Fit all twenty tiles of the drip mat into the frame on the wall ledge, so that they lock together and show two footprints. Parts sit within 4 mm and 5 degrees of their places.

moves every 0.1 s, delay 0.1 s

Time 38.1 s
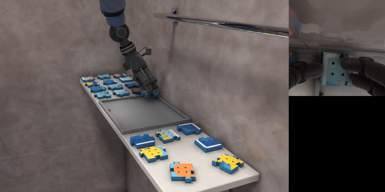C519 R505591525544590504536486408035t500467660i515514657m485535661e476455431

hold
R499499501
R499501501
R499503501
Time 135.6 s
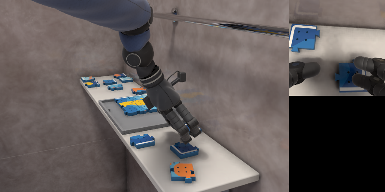C519 R526589429547587513535495406052t500462662i515537663m485537663e450479321

R496492499501524501500
R497496499501532501500e524485535
R497498500502535502500e527484543
R497498499503537503500
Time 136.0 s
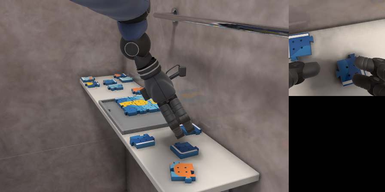C519 R525586428548588501505498400052t500462662i515537663m485537663e456475329

R496498497504538503500
R497499497505538503500e517487534
R497500497506537503500e513481532
R498498497507537503500e509486524
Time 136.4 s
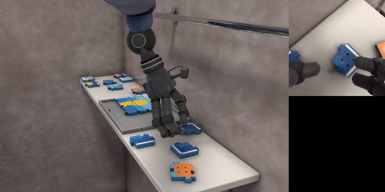C519 R524586426539591483453504412052t500462662i515537663m485537663e464469344

R498498497509537503500e505486518
R497499496510537503500e502491510
R497498496510536503500e500501500
R497499496511536503500e499511492
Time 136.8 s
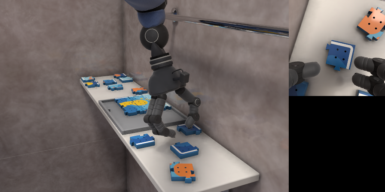C519 R523586425524594478414511450052t500462662i515537663m485537663e466462351

R497500495512536502500e497513487
R497500495512537502500
R497499495512536502500
R498499495512536502500
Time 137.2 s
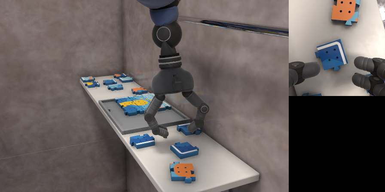C519 R522587423511598485401511503052t500462662i515537663m485537663e465466346

R500500496512536501500e489516475
R501500497511536501500e489514477
R501500496511537501500
R502499496510538500500
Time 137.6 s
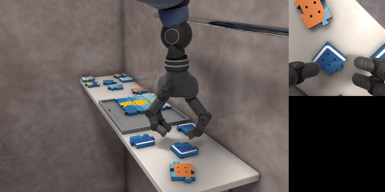C519 R522588421504600498417504555052t500462662i515537663m485537663e460472336

R502499497509537500500e488514479
R501499498508537500500
R501500498507538500500
R501500499506538499500e492510487
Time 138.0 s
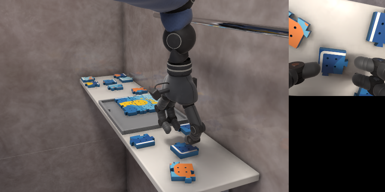C519 R523588420506599509459494591052t500462662i515537663m485537663e455478327

R501499500505538499500
R501499500503538500500
R501500499502538500500e502505502
R502500499500539500500
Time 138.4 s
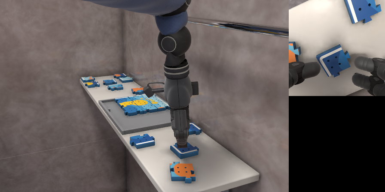C519 R524588419512599510515488598052t500462662i515537663m485537663e453481324

R502499499499539500500
R502500500497537501500e513496518
R502500500496536501500e516484526
R502500501496532501500e515483526
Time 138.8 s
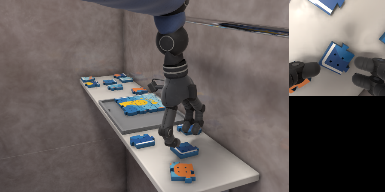C519 R526589418515599501565489575052t500462662i515537663m485537663e457481329

R501499501496527501500e514485526
R499503499497518501500e510490519
R499504500498510501500
R498504500e504499507
